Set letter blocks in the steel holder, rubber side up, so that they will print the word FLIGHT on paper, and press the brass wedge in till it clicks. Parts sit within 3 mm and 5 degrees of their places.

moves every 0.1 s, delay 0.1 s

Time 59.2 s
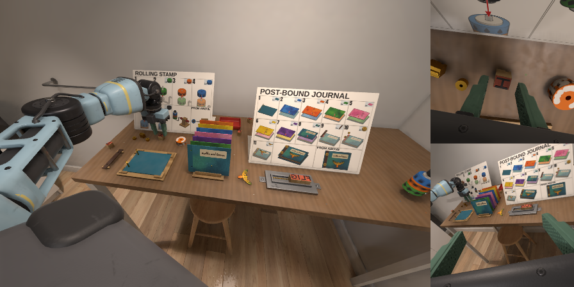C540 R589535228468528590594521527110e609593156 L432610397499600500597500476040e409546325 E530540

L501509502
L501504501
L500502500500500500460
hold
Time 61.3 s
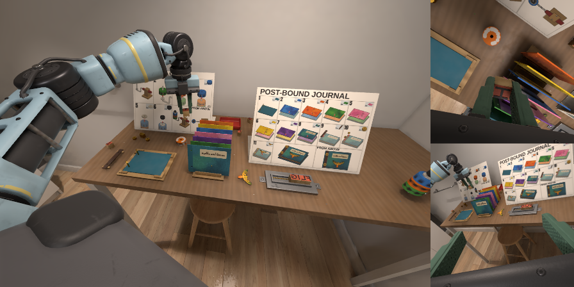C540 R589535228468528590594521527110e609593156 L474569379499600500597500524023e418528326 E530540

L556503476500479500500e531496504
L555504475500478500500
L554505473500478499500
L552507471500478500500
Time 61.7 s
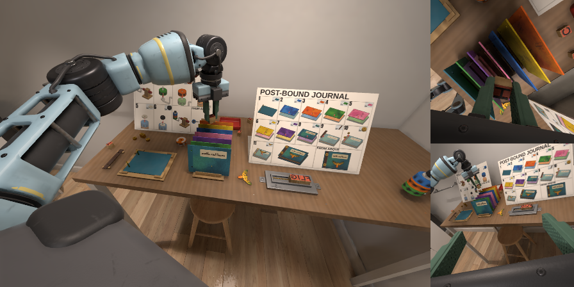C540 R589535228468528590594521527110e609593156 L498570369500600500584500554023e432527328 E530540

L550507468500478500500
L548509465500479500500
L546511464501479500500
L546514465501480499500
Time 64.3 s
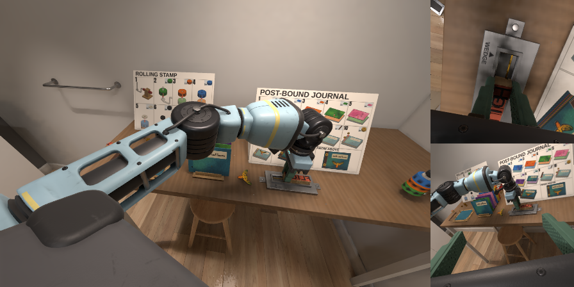C540 R589535228468528590594521527110e608593156 L563608333501600501513499599023e489545313 E530540

L501505500
L500505500
L500505500
L500504501
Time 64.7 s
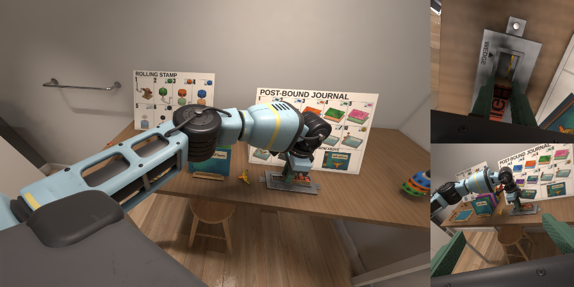C540 R589535228468528590594521527110e608593156 L563610333501600501513499599023e489545313 E530540

hold
hold
L500502500500500500515
L500498500500499500514
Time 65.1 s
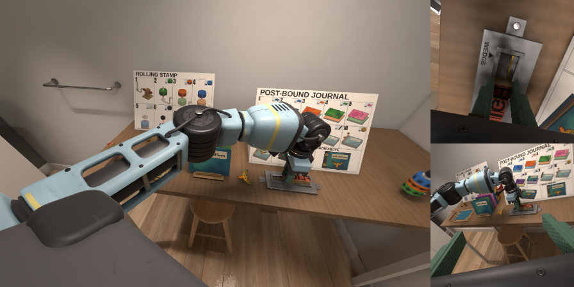C540 R589535228468528590594521527110e608594156 L563610333501600500513499599025e489546313 E530540

L500486501
L500475500
L500471500
L500472500500500500511
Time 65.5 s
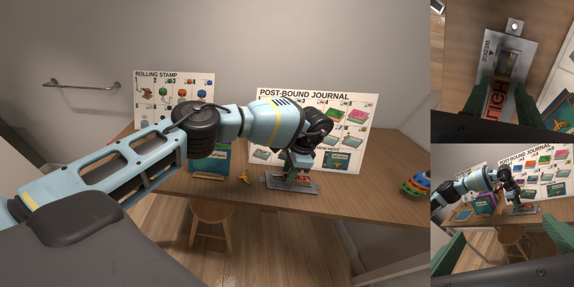C540 R589535228468528590594521527110e608593156 L563603333501600501513499599037e488541314 E530540

L500476500
L500483500
L500491500
L500497500
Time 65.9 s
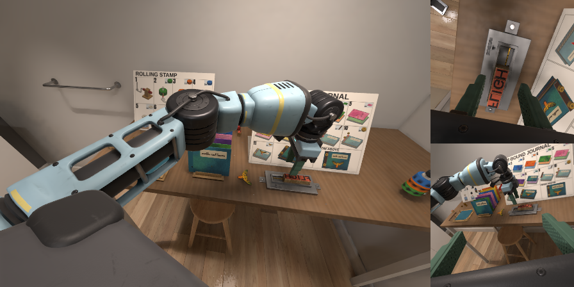C540 R589535228468528590594521527110e608593156 L563594333501600501513499599048e488537313 E530540

hold
hold
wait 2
L487492505500501501503
L472482511501502503506
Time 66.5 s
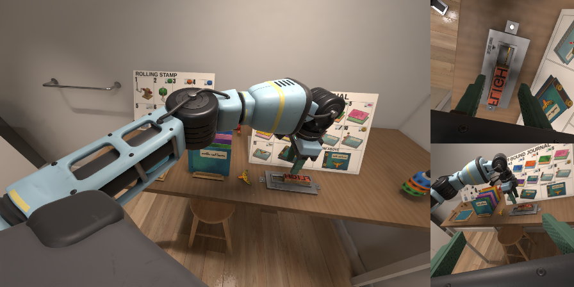C540 R589535228468528590594521527110e608593156 L563594333501600501513499599048e488537313 E530540

L460475516502502503500
L454474516502502504503
L450473518501502505500
L448473519501503505503
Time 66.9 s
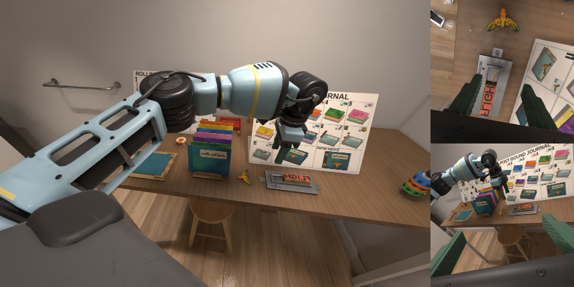C540 R589535228468528590594521527110e608594156 L547584339497600503516497599057e474530321 E530540

L447477520502504505500
L445481520502504506500
L444486520502503507500
L442489520502503507500
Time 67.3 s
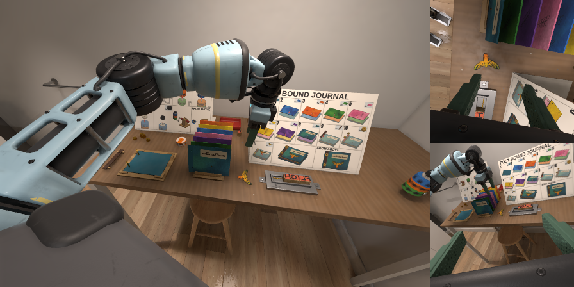C540 R589535228468528590594521527110e608594156 L521573349488599507521495598060e450523327 E530540

L442495520502504507500e458494502
L441500520502504507500e458496500
L442505519502503507500
L443507519502503506500
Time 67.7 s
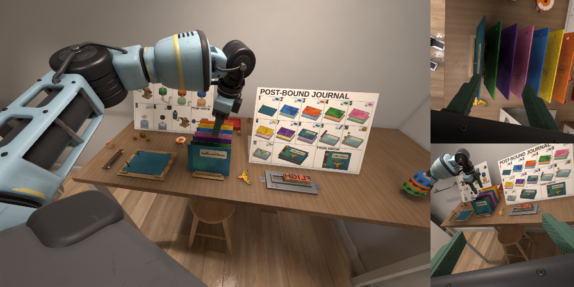C540 R589535228468528590594521527110e609593156 L495571357479597512527495596060e431521327 E530540

L442510518502504507500
L442511517502504507500
L442513516502504507500
L442514515502503507500e464506490
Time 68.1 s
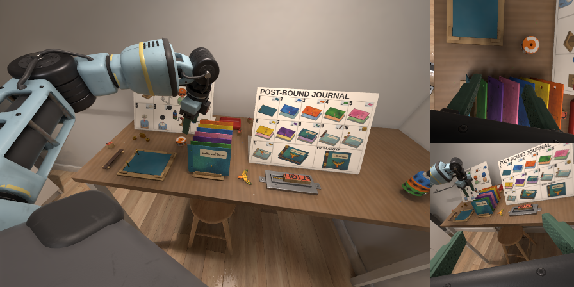C540 R589535228468528590594521527110e609593156 L473575364471595516533494594060e418524325 E530540

L443514514502503507500
L443513513501504507500
L442513512501503507500
L442512512502503507500
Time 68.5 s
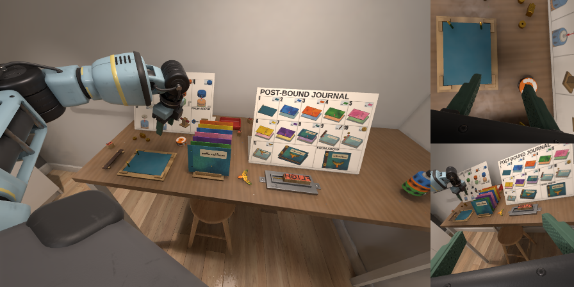C540 R589535228468528590594521527110e609593156 L447581370463591520539496592060e401529320 E530540

L441512510501503507500
L441512509501503506500
L442511508501502505500
L441510507501502505500
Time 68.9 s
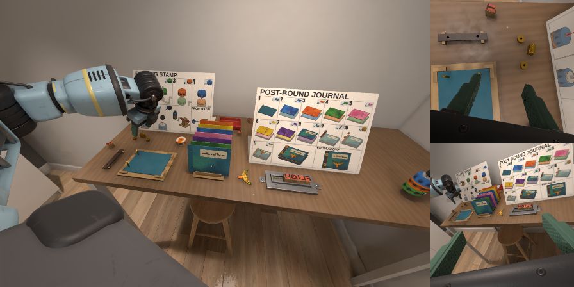C540 R589535228468528590594521527110e609593156 L421587375455586523543498590060e387535312 E530540

L442509506501502505500
L446509505501502505500
L453511503
L463513501501501501500
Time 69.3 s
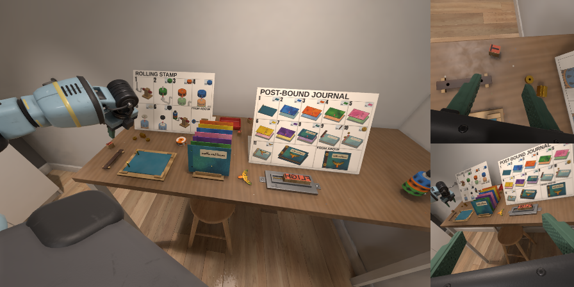C540 R589535228468528590594521527110e609593156 L393592378449582526546500589060e375541301 E530540

L476516501
L487517501
L496511500
hold
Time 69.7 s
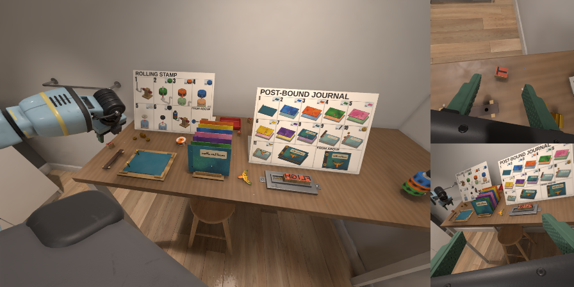C540 R589535228468528590594521527110e609593156 L384598379449582527547500588060e373543298 E530540

L501500500
L500500500
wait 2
L495510503500499500482
L490521507500499500480
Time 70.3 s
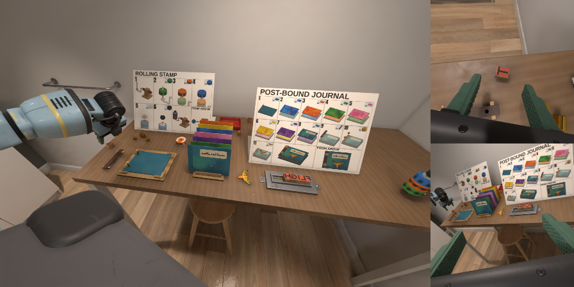C540 R589535228468528590594521527110e609593156 L384599378449582527547500589060e372543298 E530540

L488525507499499500500
L489521506
L491515504
L495510502
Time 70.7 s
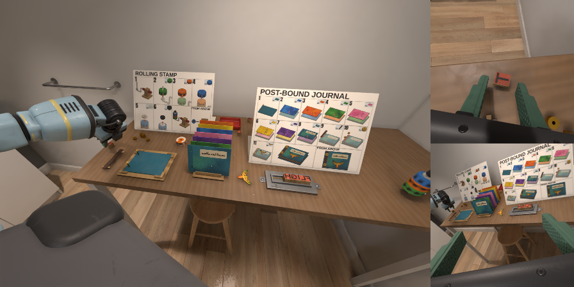C540 R589535228468528590594521527110e609593156 L378609381449582525545501589040e374544301 E530540

L498505501
L499501501500500500460
L500500500
hold
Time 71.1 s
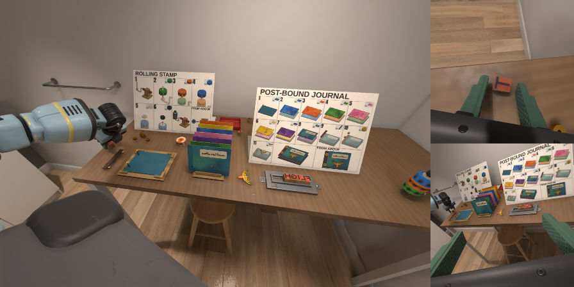C540 R589535228468528590594521527110e609593156 L377611382449582525545501589029e375544301 E530540

hold
hold
hold
L503484499
L509468498
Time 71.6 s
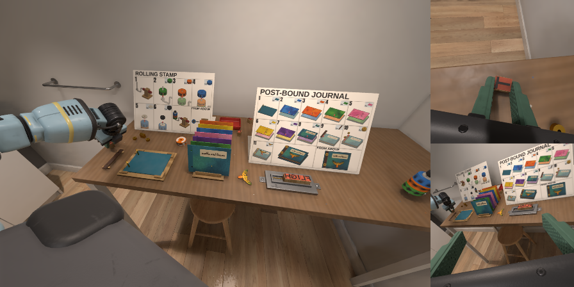C540 R589535228468528590594521527110e609593156 L378610382449582525545501589023e374544300 E530540

L521459496500503500500
L532457495500507500500
L541460494500513500500
L548466493500517500500
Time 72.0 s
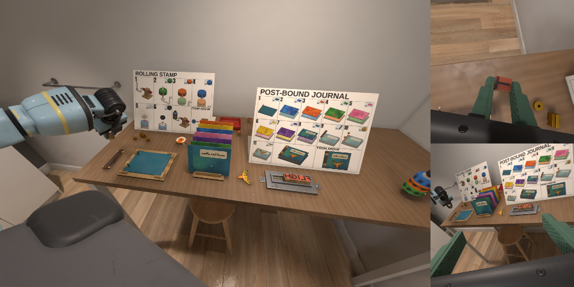C540 R589535228468528590594521527110e609593156 L386594380450582529550500587023e373543299 E530540

L553474492500520500500
L558478492500523500500
Re501500500 L559483492499524500500e508490509
L560486491499526500500e510488510
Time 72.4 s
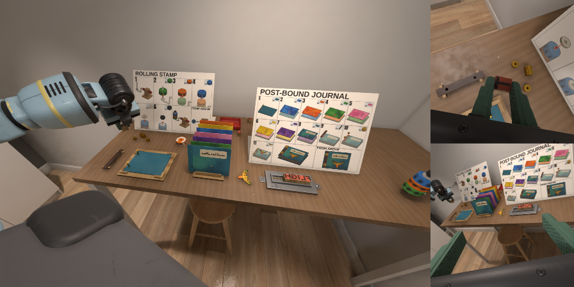C540 R589535228468528590594521527110e609593156 L413581376463582544577500564023e376539302 E530540

L560488490500527500500
L562491489500528500500
L562492489500529500500
L563492488499530499500
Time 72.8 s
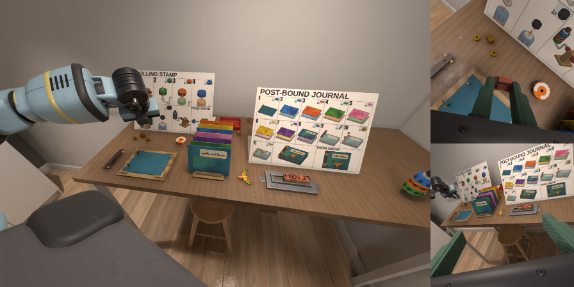C540 R589535228468528590594521527110e609593156 L436576372480581555594501533023e380536306 E530540

L562494486499530499500e516489512
L562494485500531499500e517488512
L561493483500531499500e518489512
L561494481500531500500e520490513
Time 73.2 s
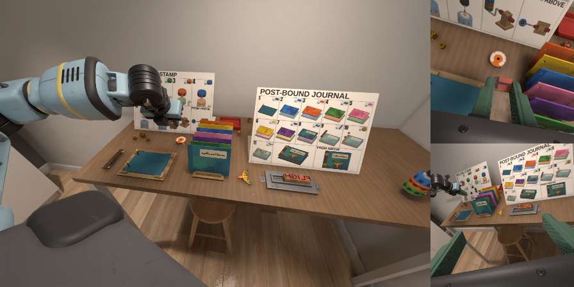C540 R589535228468528590594521527110e609593156 L467572365510581557598501481023e389531313 E530540

L560495480500531500500e522490513
L560495478499531499500e524491513
L560496475499531499500e527493514
L559499474500530499500e530494514
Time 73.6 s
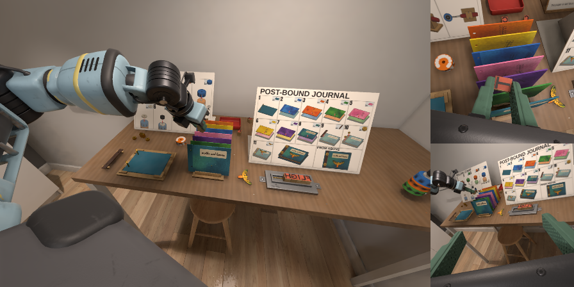C540 R589534228468528590594521527110e609592156 L490570357532582548583501444023e397527317 E530540

L558503474500529499500e533496514
L558508474499529500500e536498514
L557513477499528500500
L556519479500527499500
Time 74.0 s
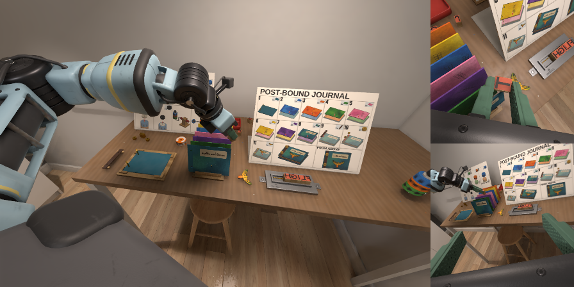C540 R589534228468528590594521527110e609593156 L519572344551582527545501411023e417525325 E530540

L552526483500525499500
L550532486499524499500e544517509
L546536489499522499500e543521506
L541538492500519499500
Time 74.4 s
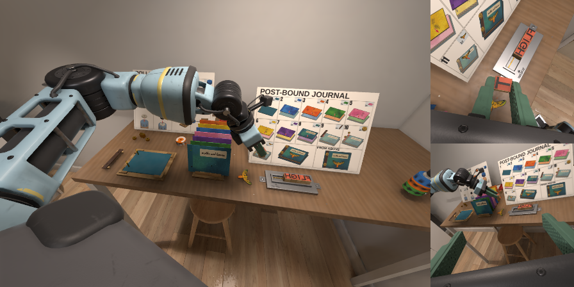C540 R589535228468528590594521527110e608593156 L542584336557582505508501400023e436533330 E530540

L533536494500515499500
L525535496500512500500
L516528499500507500500
L509523500
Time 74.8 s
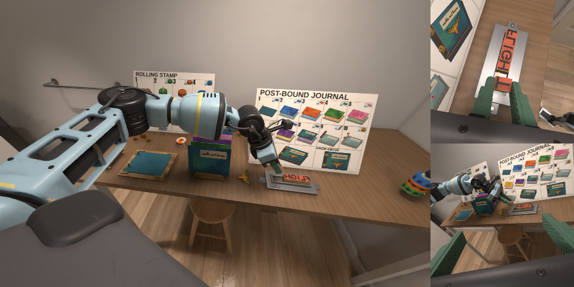C540 R589536229468528590594521527110e608594156 L556600334557582493487501401023e449545330 E530540

L503513501
hold
hold
hold
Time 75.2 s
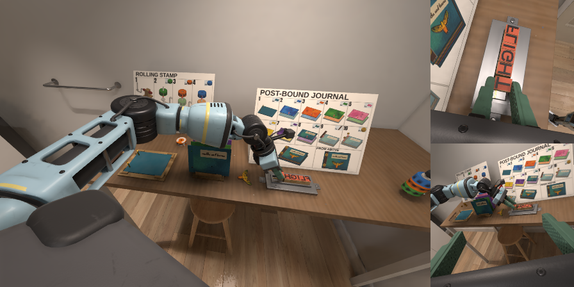C540 R589536228468528590594521527110e608594156 L557605334557581492486501401023e450547329 E530540

L500500500
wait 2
L501500500
L503501499
L504502499
L503503499500501501500
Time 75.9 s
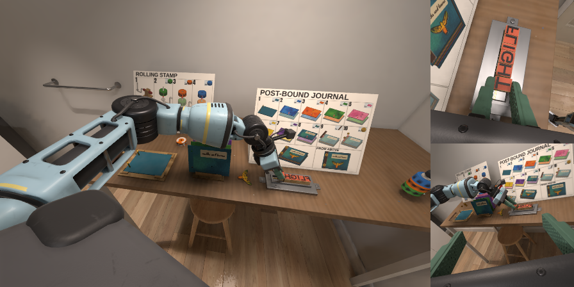C540 R589536228468528590594521527110e608594157 L558605334557581492486501401023e451547329 E530540

L502504500
L501505500
L501505500
L500505500
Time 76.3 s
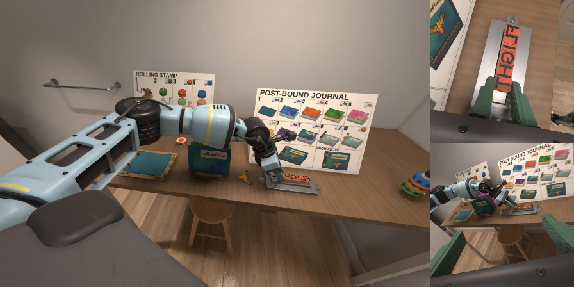C540 R589536228468528590594521527110e608594156 L559607334557582492485500401023e453548329 E530540

L500505499
L500505499
L500504500
L500504500499500500500
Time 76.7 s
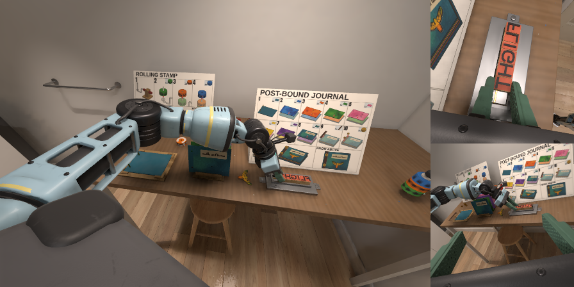C540 R589536229468528590594521527110e608594157 L559608334557582492485501401023e453549329 E530540

hold
hold
L500502500500500500514
L500498500
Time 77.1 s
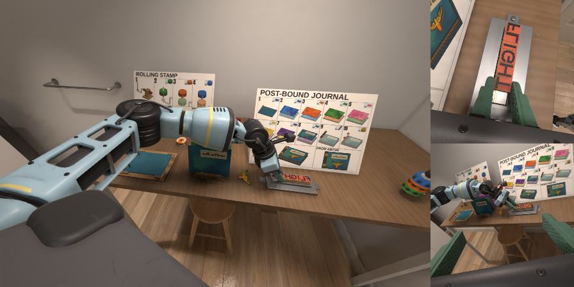C540 R589536229468528590594521527110e608594157 L559608334558581492485500401023e452549329 E530540

L497484502
L493467504501499500500
L483459509501496501500
L474456514500493503503e475469502
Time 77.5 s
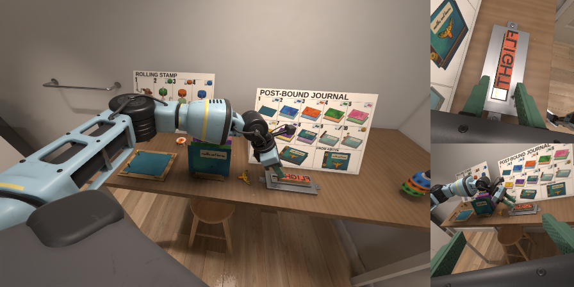C540 R589536228468528590594521527110e608594157 L556599335558581493487501401037e450546330 E530540

L465459519500491504500
L458466522500490504500
L453473525499489504500
L450481526499488504505
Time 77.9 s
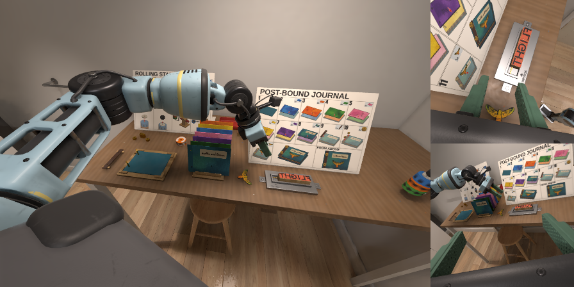C540 R589535228468528590594521527110e609593156 L540581343554584501501501400040e436533330 E530540

L448486527500488504500
L447490527500487505503e463492492
L446492528499486505500e466493490
L446495528498486505500e469495490
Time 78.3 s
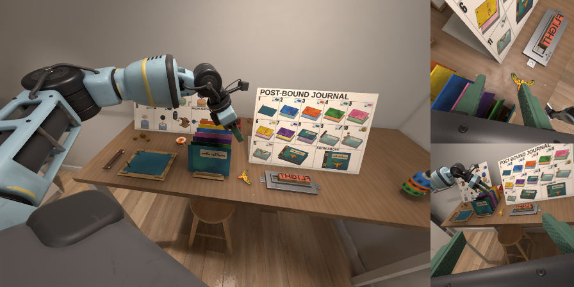C540 R589535228468528590594521527110e608594156 L517576356548587511520501402048e419530327 E530540

L446498527498486505500
L446495528499486505500
L445497528498485505500
L445499527497485505500
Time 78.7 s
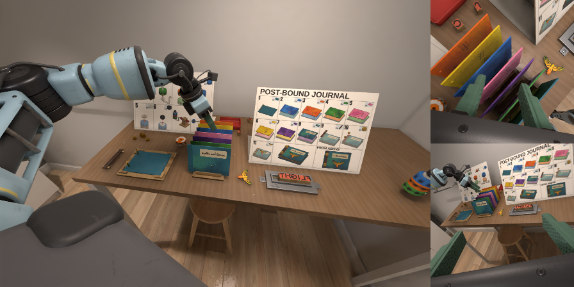C540 R589534228468528590594521527110e609593156 L493573367538591518541500409048e405529322 E530540

L445499527497485505500
L446498527497485505500e484500491
L446499526497486505500e487499492
L446500526497486504500e489499493
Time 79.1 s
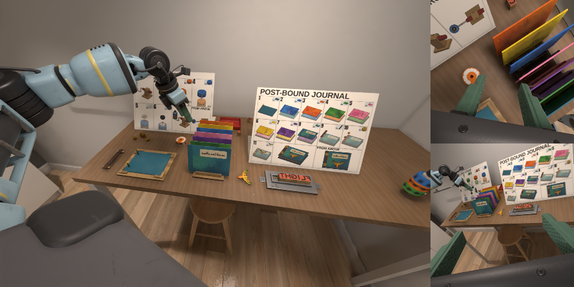C540 R589535228468528590594521527110e609593156 L468573379528594521561500420048e397530318 E530540

L446502527497486504500
L446502527497486504500
L446507526497487504500
L447508525497488503500
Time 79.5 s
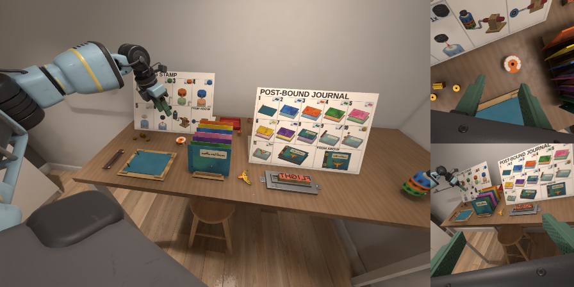C540 R589535228468528590594521527110e609593156 L441575392517596520577500437048e393531316 E530540

L448514525497488503500
L451520524497488503500
L456528522497489502500
L462534519498491502500
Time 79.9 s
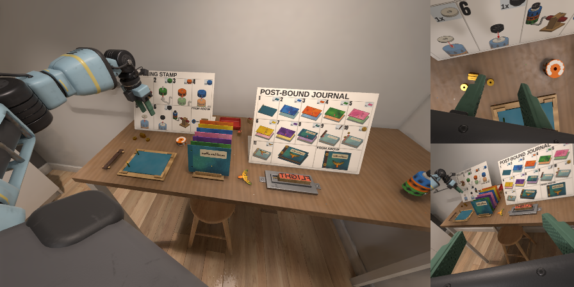C540 R589535228468528590594521527110e609593156 L419583403511598517587499452048e396534318 E530540

L472536514499493502500
L482533509499494501500
L490528506
L495523503
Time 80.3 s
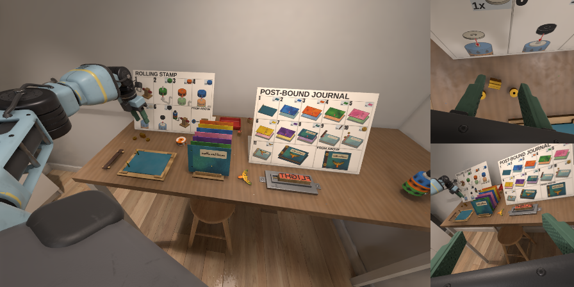C540 R589535228468528590594521527110e609593156 L410596407508598516591499459048e400539321 E530540

L498513501
hold
hold
hold
hold
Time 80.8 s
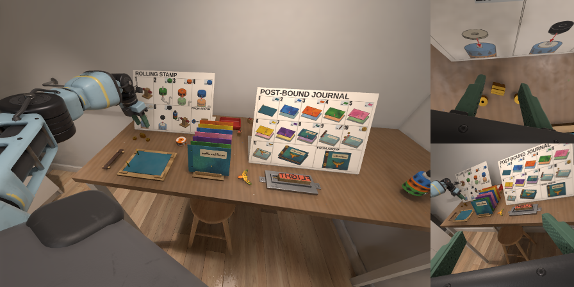C540 R589535228468528590594521527110e609593156 L410601407508598516591500459048e402542322 E530540

L498510497500500501487
L497520494500501501485
L496523492e491504497
L496519493
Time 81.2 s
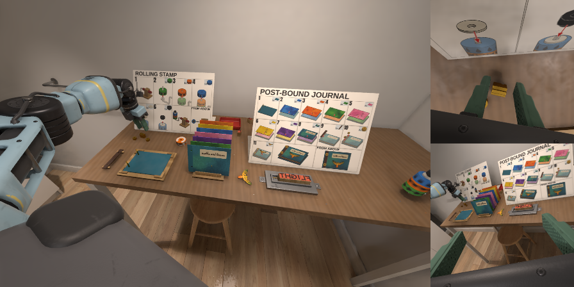C540 R589535228468528590594521527110e609593156 L409606406507598516591501458033e400543321 E530540

L497514495
L499509497
L500504498
L500502499499500500467
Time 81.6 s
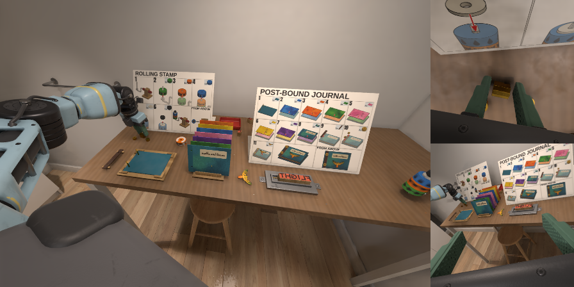C540 R589535228468528590594521527110e609593156 L408612404507598516591501458033e397544319 E530540

hold
hold
hold
hold
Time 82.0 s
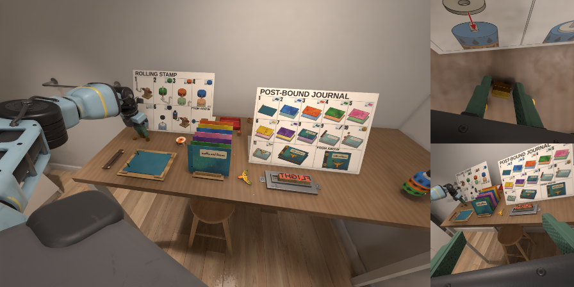C540 R589535228468528590594521527110e609593156 L408612404507599515591500458033e397545320 E530540

hold
hold
hold
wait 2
L503483499
